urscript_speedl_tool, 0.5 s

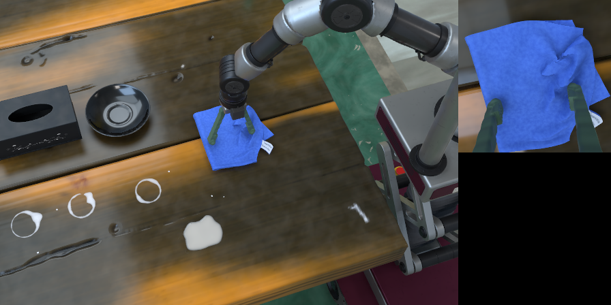R 42 1569 1022, 0 100 0, 95 0 32, 96. Camera 2354, 2 85 52, 100 -2 0

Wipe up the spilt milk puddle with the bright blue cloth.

speedl(in_tool([0.000, 0.000, 0.011, 0.00, 0.00, 0.00]), a=5)
rq_move(0)
